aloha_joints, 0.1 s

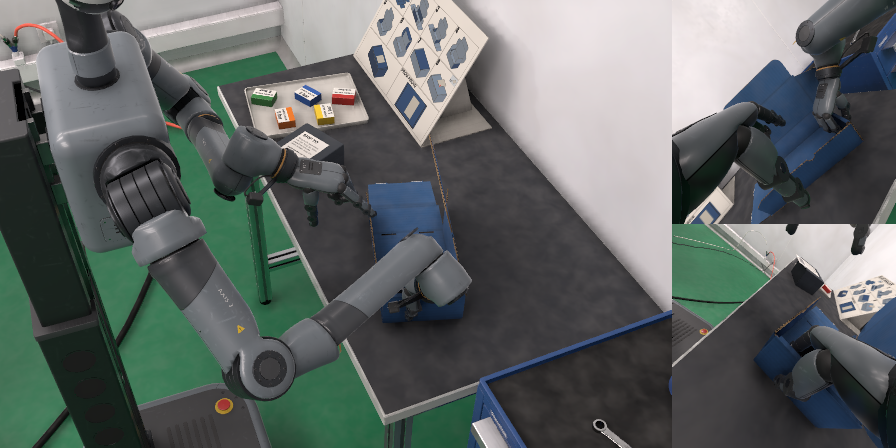R joints 14 43 -21 98 79 -78 -65, 496 -221 32, 0 0 -100, 4 100 0, 4, tips 18 39 122, 25 61 125, 6 58 124, -13 57 120. L joints 25 29 -72 128 -20 -79 64, 420 -68 177, 35 -10 -93, -86 37 -36, 71, tips 17 13 122, 29 -105 124, 6 -44 75, -13 -40 67. Torso joints 763. Base. Camera 51 -1138 1271, 22 67 -70, 94 -33 -2
[0.437, 0.512, -1.265, 2.234, -0.351, -1.371, 1.110, 0.74, 0.017, 0.013, 0.122, 0.029, -0.105, 0.124, 0.006, -0.044, 0.075, -0.013, -0.040, 0.067, 0.251, 0.754, -0.372, 1.715, 1.371, -1.353, -1.127, 0.04, 0.018, 0.039, 0.122, 0.025, 0.061, 0.125, 0.006, 0.058, 0.124, -0.013, 0.057, 0.120, 0.763, 0.000, 0.000, 0.000]

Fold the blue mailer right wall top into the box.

[0.420, 0.486, -1.258, 2.228, -0.392, -1.433, 1.142, 0.74, 0.017, 0.013, 0.121, 0.029, -0.105, 0.124, 0.006, -0.044, 0.075, -0.013, -0.040, 0.067, 0.347, 0.735, -0.411, 1.594, 1.424, -1.433, -1.274, 0.00, 0.017, 0.053, 0.117, 0.025, 0.051, 0.121, 0.006, 0.055, 0.122, -0.013, 0.057, 0.120, 0.763, 0.000, 0.000, 0.000]
